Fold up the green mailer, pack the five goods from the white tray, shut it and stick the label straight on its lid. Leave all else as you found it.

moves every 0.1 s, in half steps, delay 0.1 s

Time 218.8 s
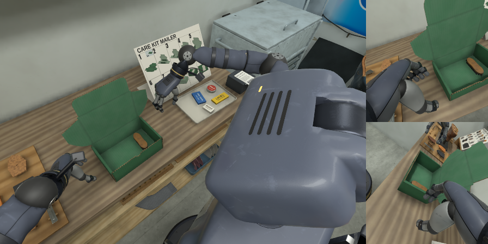C551 R492651396500600500419500442051t515514625i524580625m507580626r490540565l479539559e586603400 L429650320531591526565499424062t515492624i521415626m504415625r487414621l472412609e417591210

R569518580500510500500
R563522581500510498500t500497500i500503500m500503500
R562526583500510498500
R562526585500512500500t500497500i500503500m500503500
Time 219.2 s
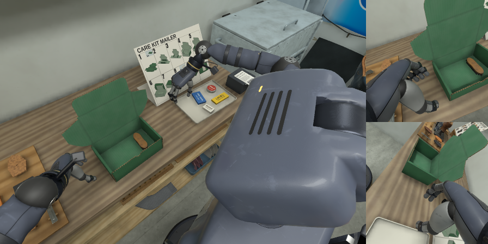C551 R507656414500600499414499449058t515511625i524583625m507583626r490540566l479539560e597605397 L429650320531591526565499424062t515492624i521415626m504415625r487414621l472412609e417591210

R560526582500510500500
R560528582500510498500t500496500i500503500m500503500e504502499
R558528582500510498500t500497500
R557524579502510500500t500497500i500502500m500503500
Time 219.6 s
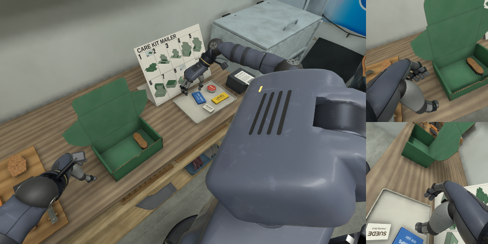C551 R520662432500600499410499456064t515507625i524586625m507586626r490540566l479539560e600607396 L429650320531591526566499424062t515492624i521415626m504415625r487414621l472412609e417591210

R546520565500508500500
R533514546500506498500i500501500
R517506524502504498500
hold
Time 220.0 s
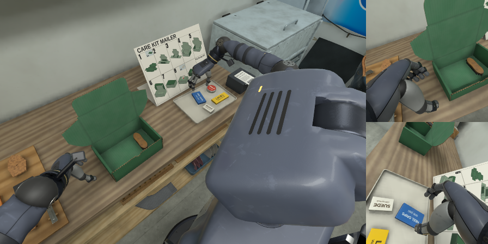C551 R529666445500600499408499461068t515505625i524588625m507589626r490540566l479539560e598609397 L429650320531591526565499424062t515492624i521415626m504415625r487414621l472412609e417591210

hold
R498500500500500500500
hold
hold
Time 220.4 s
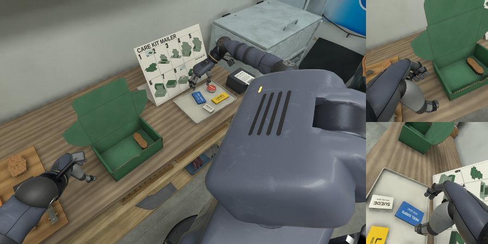C551 R529666445500600499408500461068t515505625i524588625m507589626r490540566l479539560e598609397 L429650320531591526565499424062t515492624i521415626m504415625r487414621l472412609e417591210

R500514498
R500532498
R500554498
R502566500
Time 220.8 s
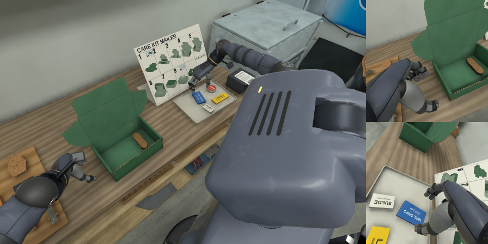C551 R529670445500600499408500461068t515505625i524588625m507589626r490540566l479539560e597610397 L429650320531591526565499424062t515492624i521415626m504415625r487414621l472412609e417591210

R502562500e487514503
R500548500e487510503
R500534502
R500526500
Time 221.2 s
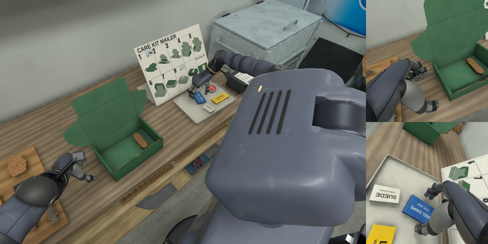C551 R530683445500600499408500461068t515505625i524588625m507589626r490540566l479539560e595614397 L429650320531591526565499424062t515492624i521415626m504415625r487414621l472412609e417591210

R500514500
R500504500
hold
Rt500503500i500496500m500496500
Rt500504500i500495500m500495500
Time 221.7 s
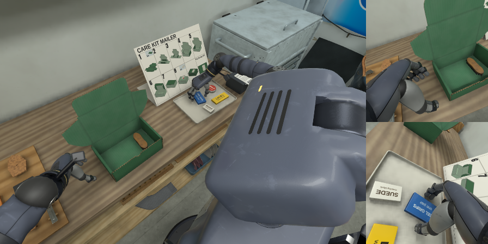C551 R530686445500600499408500461068t515505625i524588625m507589626r490540566l479539560e594615397 L429650320531591526565499424062t515492624i521415626m504415625r487414621l472412609e417591210

Ri500495500m500495500
Rt500503500i500495500m500495500
R500500500t500503500i500495500m500495500
Rt500504500i500495500m500494500
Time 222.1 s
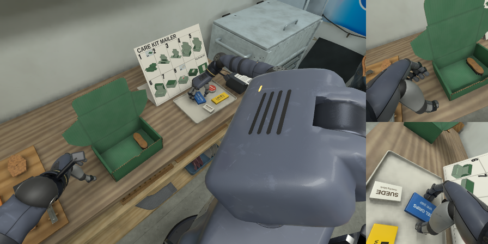C551 R530686445500600499408500461058t515509625i524582625m507583626r490540566l479539560e594615397 L429650320531591526565499424062t515492624i521415626m504415625r487414621l472412609e417591210

Ri500495500m500494500
Rt500504500i500495500m500494500
Rt500504500i500495500m500494500
Rt500499500i500498500m500499500
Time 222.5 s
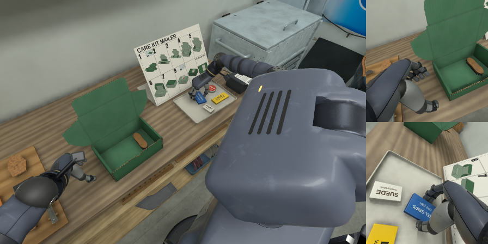C551 R530686445500600499408500461048t515512625i524576626m507576626r490540566l479539560e594615397 L429650320531591526565499424062t515492624i521415626m504415625r487414621l472412609e417591210

Rt500508499i499497499m499496498r500501499l500500499
Rt501517498i499494499m499493498r500500497l500500497
Rt502524496i499490498m499490497l501500497
Rm500490497r500500497
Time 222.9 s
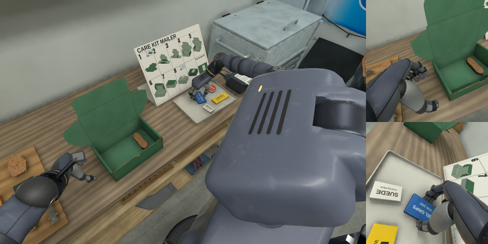C551 R530686445500600499408500461045t515514624i523574625m506574625r490540564l478539558e594615397 L429650320531591526565499424062t515492624i521415626m504415625r487414621l472412609e417591210

Rt501523496i499487498m500488497r500500497l501501498
Rr500500497l500500498
Rr500500497l500500498
R500496500r500500497l500500498
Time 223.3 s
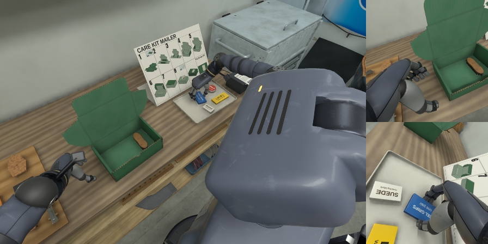C551 R530686445500600499408500461044t515514624i524573626m506573625r490540561l479540555e594615397 L429650320531591526565499424062t515492624i521415626m504415625r487414621l472412609e417591210

R500478500
R500454500r500501498l500501498
R498432498
R497420495500498498500
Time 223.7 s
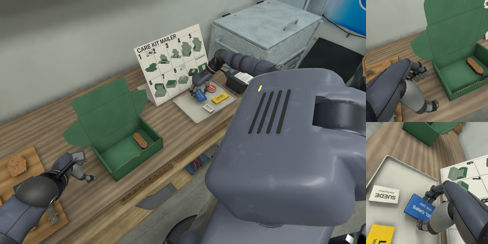C551 R530679445500600499408500461044t515514625i524573626m506573625r491540558l479540552e595613397 L429650320531591526565499424062t515492624i521415626m504415625r487414621l472412609e417591210

R490430488r499501499l500501499
R481448474500498500500
R465464452500494500500
R451474432500492500500r500501499e511482498
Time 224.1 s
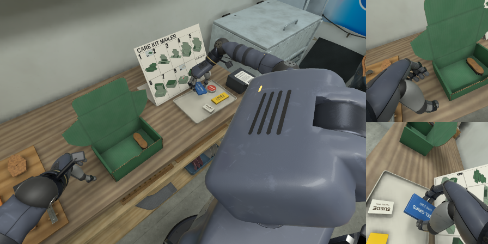C551 R526665441500600500409500459044t515514625i524573626m506573625r490541557l478542551e598609396 L429650320531591526565499424062t515492624i521415626m504415625r487414621l472412609e417591210

R441480420500492500500
R438484415500492500500
R439488413498492502500
R441488414498492502500
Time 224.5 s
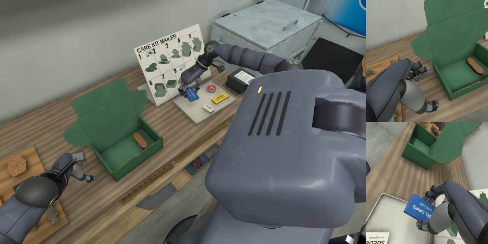C551 R514661423501600501411501454044t515514625i524573626m506573625r490542556l478542551e600606396 L429650320531591526565499424062t515492624i521415626m504415625r487414621l472412609e417591210

R440490416500492500500
R438490415500492500500e469496510
R434490417500490502500e461490512
R431492420500490502500
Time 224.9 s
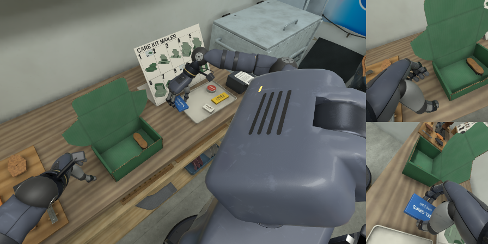C551 R500659405501600500414501448044t515514625i524573626m506573625r490542556l478542551e595606398 L429650320531591526565499424062t515492624i521415626m504415625r487414621l472412609e417591210

R428496424500492500500
R425498427500492500500
R421502430500492500500
R420502432500492502500e419498505
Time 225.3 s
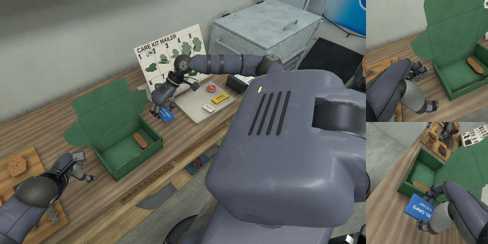C551 R484658388501600500418501443044t515514625i524573626m506573625r490542556l478542551e582605400 L429650320531591526565499424062t515492624i521415626m504415625r487414621l472412609e417591210

R418502434500494502500e418494501
R418502436500494500500e413496496
R418504434500492500500e406500490
R418502434500492502500
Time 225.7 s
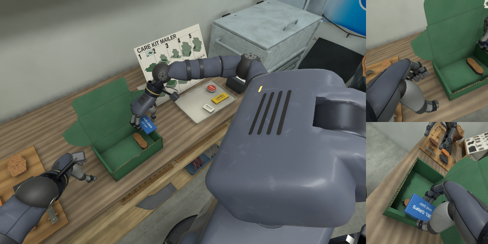C551 R466659373501600500421501438044t515514625i524573626m506573625r490542556l478542551e563605401 L429650320531591526566499424062t515492624i521415626m504415625r487414621l472412609e417591210

R418502434500492502500
R419502436500492500500
R430506442500494500500e421502469
R442512453500496502500e436502472
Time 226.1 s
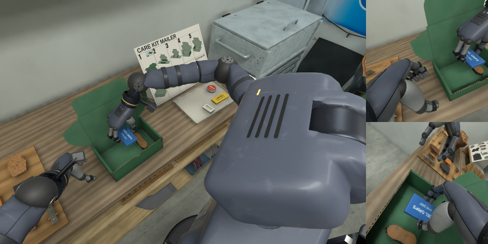C551 R448660359501600500426501433044t515514625i524573626m506573625r490542556l478542551e543606396 L429650320531591526566499424062t515492624i521415626m504415625r487414621l472412609e417592209

R462526467502496502500
R479544481
R489564492
R498586498
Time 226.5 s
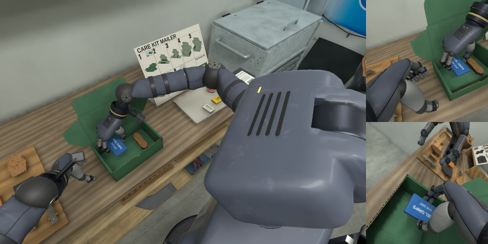C551 R440667353501600501427501432044t515514625i524573626m506573625r490542556l478542551e532608391 L429650320531591526565499424062t515492624i521415626m504415625r487414621l472412609e417591210

R502576500
R502558500e499530494
R500542500e497516495
R500532500
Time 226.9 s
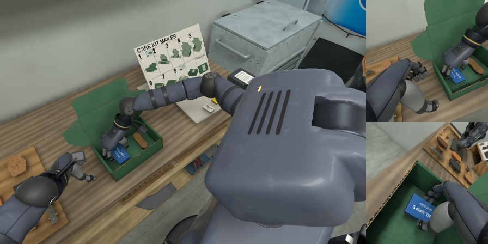C551 R440682352501600501427501432044t515514625i524573626m506573625r490542556l478542551e531617389 L429650320531591526566499424062t515492624i521415626m504415625r487414621l472412609e417591210

R500518500
hold
hold
hold
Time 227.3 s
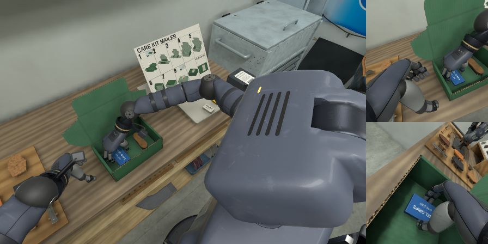C551 R440686352500600501427501432044t515514625i524573626m506573626r490542556l478542551e531619388 L429650320531591526565499424062t515492624i521415626m504415625r487414621l472412609e417591210

hold
R502500500t500512499i500494499m500494499
R502496500498500502500t501500500i500499500m500499500
R502478500t500499500i500502500m500501500
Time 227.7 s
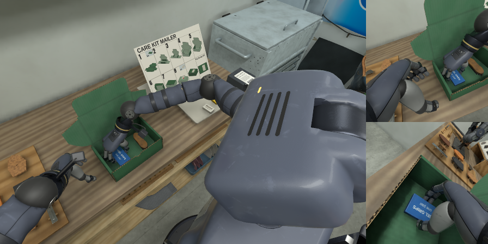C551 R440686352500600500427500432045t515514625i524573626m506574626r490542556l478542551e531619388 L429650320531591526565499424062t515492624i521415626m504415625r487414621l472412609e417591210

R500454502t500498500i500503500m500503500
R500426502t500498500i500504500m500504500
R502410500t500495500i500508500m500508500r500499502l500499501e508446512
R507418506500502500500t500498500r500497503l500498504
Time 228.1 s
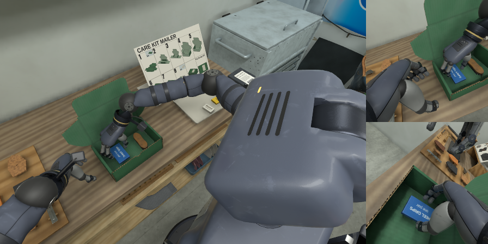C551 R440674353499600500427499432052t515510625i524577626m506577626r490542556l478542551e532615390 L429650320531591526565499424062t515492624i521415626m504415625r487414621l472412609e417591210

R518438512500504498500t500500499r500499506l500499503
R533460525500508500500t500502500r500500504l501499506
R549478537500512500500t500501500r500499503l501499504
R569488551500516500500m500501499r500500502l501499504
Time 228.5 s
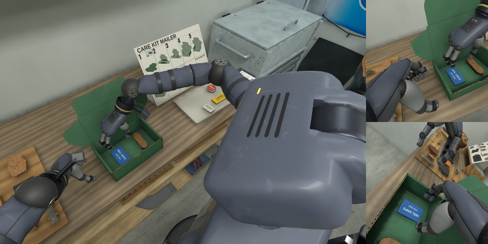C551 R446662357499600500424500435058t515510624i524583626m506583626r490540562l479540557e537607393 L429650319531591526565499424062t515492624i521415626m504415625r487414621l472412609e417591210

R581494560498520500500i500501500r500500502e596488530
R584498565498520500500r500500502l500500501e599486525
R584498565500520498500t500499500m500501500r500500502
R585498563500520498500
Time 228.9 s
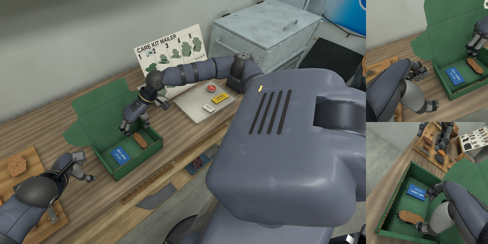C551 R463660370499600500415499447059t515510624i524584626m506584625r490540565l479539559e557604400 L429650320531591526565499424062t515492624i521415626m504415625r487414621l472412609e417591210

R585496563500520500500i500501500
R585496563500522500500t500499500
R584496565500522498500t500499500i500501500m500501500e591492493
R582498566498520498500e589492486
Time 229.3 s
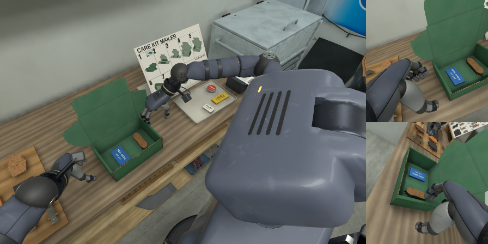C551 R482659384499600500408499462061t515509624i524585626m506585625r490540566l479539559e580604401 L429650320531591526565499424062t515492624i521415626m504415625r487414621l472412609e417591210

R582498566498520500500t500499500i500501500m500501500e586498481
R579500570500522498500m500501500e581500476
R576502573500524498500t500499500i500501500m500501500e570500476
R571504578500524500500t500499500
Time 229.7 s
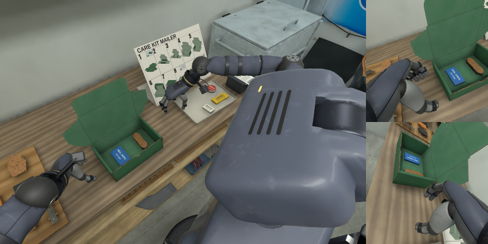C551 R500659399499600500403499478063t515508624i524586626m507586625r490540566l479539559e599603397 L429650320531591526565499424062t515492624i521415626m504415625r487414621l472412609e417591210

R567508582500524500500t500498500i500501500m500501500
R564508583500524498500
R564508585500524498500i500502500m500502500
R564508585500524500500m500501500
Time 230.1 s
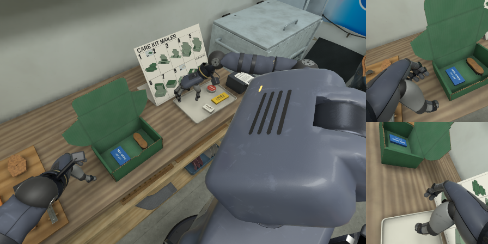C551 R514661417500600500400500496065t515507625i524587626m507587625r490540566l479539559e610604392 L429650320531591526565499424062t515492624i521415626m504415625r487414621l472412609e417591210

R564510585500526500500t500499500m500501500
R562510585502526498500
R562510583502524498500t500499500i500501500m500501500
R562508585500526500500t500499500
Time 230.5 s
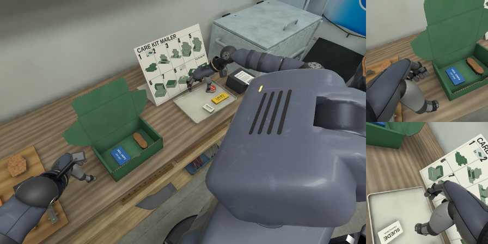C551 R528663436500600500401500515067t515506625i524588626m507588625r490540566l479539559e615604389 L429650320531591526565499424062t515492624i521415626m504415625r487414621l472412609e417591210

R562508585500526500500t500498500i500501500m500502501
R562508585502524500500e495498505
R560510582502524500500m500501500e490498508
R549508568500520498500e486498509
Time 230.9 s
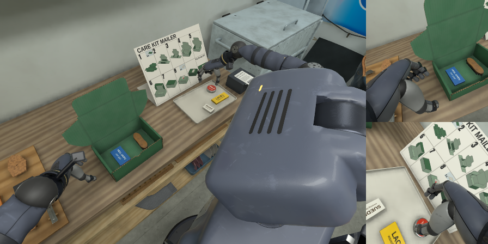C551 R542665455499600500406499534070t515504625i524589626m507590626r490540566l479539559e615605389 L429650320531591526565499424062t515492624i521415626m504415625r487414621l472412609e417591210

R535504546500514498500
R517500524
hold
hold
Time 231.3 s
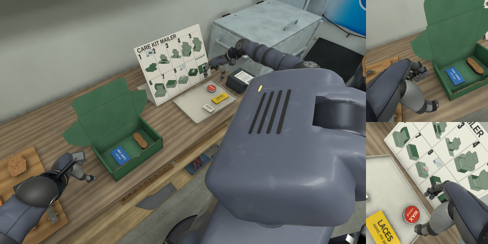C551 R548666464500600500409500542070t515504625i524589626m507590625r490540566l479539559e613605390 L429650320531591526565499424062t515492624i521415626m504415625r487414621l472412609e417591210

hold
R500514500500502500500i500501500
R500532500t500499500m500501500
R500554500500504500500
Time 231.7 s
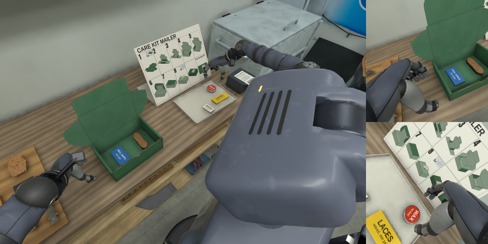C551 R548668464500600500409500542071t515504625i524589626m507590625r490540566l479539559e613605390 L429650320531591526565499424062t515492624i521415626m504415625r487414621l472412609e417591210

R500566498
R500560498
R500546500
R500536500
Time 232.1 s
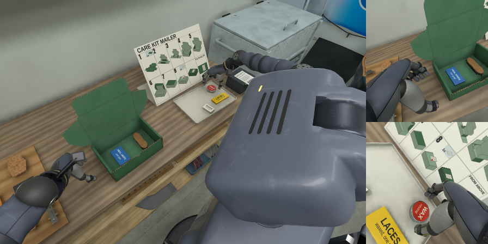C551 R548681464500600500410500544072t515503625i524590626m507591625r490540566l479539559e611608391 L429650320531591526565499424062t515492624i521415626m504415625r487414621l472412609e417591210

R500528498
R500514498
hold
R500500500
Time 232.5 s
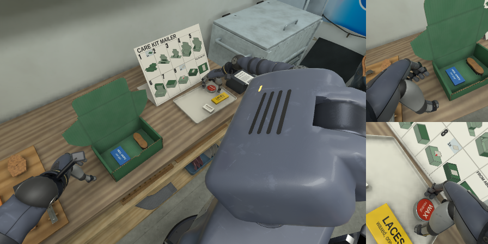C551 R548685463500600500410500544072t515503625i524590626m507591625r490540566l479539559e609610392 L429650320531591526565499424062t515492624i521415626m504415625r487414621l472412609e417591210

Rt500503500i500498500m500496500
Rt500504500i500497500m500495500
Rt500504500i500497500m500495500
Rt500504500i500497500m500495500
Rt500504500i500497500m500495500
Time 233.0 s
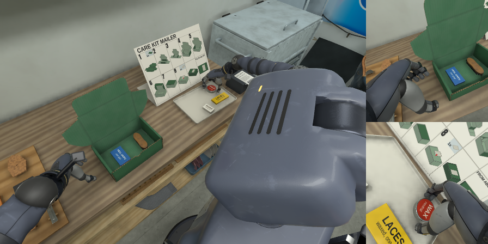C551 R549685464500600500410500544064t515507625i524587626m507585625r490540566l479539559e609610392 L429650320531591526565499424062t515492624i521415626m504415625r487414621l472412609e417591210

Rt500504500i500496500m500495500
Rt500504500i500496500m500495500
Rt500504500i500496500m500495500
Rt500504500i500496500m500495500
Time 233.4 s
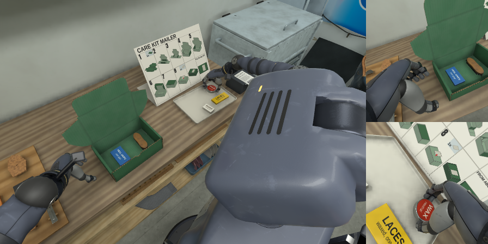C551 R548685463500600500410500544054t515512625i524582626m507579625r490540566l479539559e609610392 L429650320531591526565499424062t515492624i521415626m504415625r487414621l472412609e417591210

Rt500499500i500495500m499500500
Ri500494500m500501500
Ri500494500
Rt500504499i500498499m500497499
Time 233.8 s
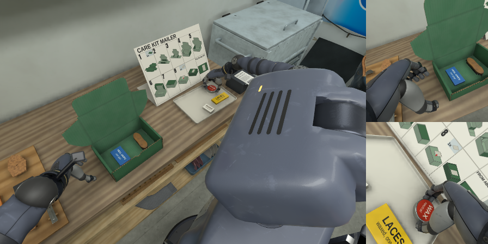C551 R548685463500600500410500544052t515510625i524577626m506579626r490540566l479539559e609610392 L429650320531591526565499424062t515492624i521415626m504415625r487414621l472412609e417591210

Rt501514499i499496499m500493499r500501498l500500498
Rt502522497i499492498m500490497r500500497l501500497
R500496500t502523496i499490498m500490497r500500497
R500478500t501523496i499488498m500488497r500500497l501501497
R500454500r500500497
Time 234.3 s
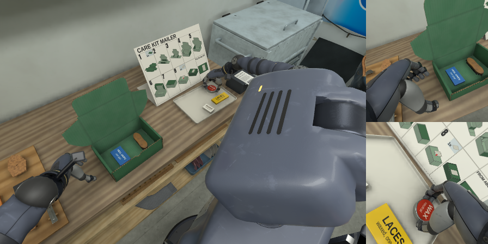C551 R549685463500600500410500544048t515513624i524576625m506577625r490540563l479539557e609610392 L429650320531591526565499424062t515492624i521415626m504415625r487414621l472412609e417591210

R498432498r500500497l500500498
R497420495r500500497l500500498
R490430488
R481448475r500501498l500501498
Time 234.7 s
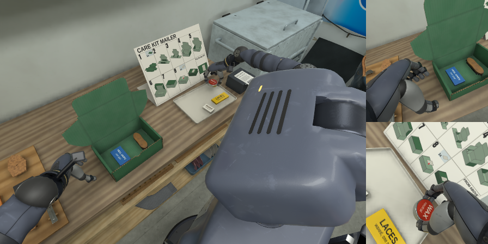C551 R548672463500600500410500544048t515513624i524576625m507577625r490540559l479540554e613607390 L429650320531591526565499424062t515492624i521415626m504415625r487414621l472412609e417591210

R462464455500496500500
R448476436500494500500
R438486426500494500500t502523496r499501499l500501499
R435490421500494500500e502490498 Le500500498
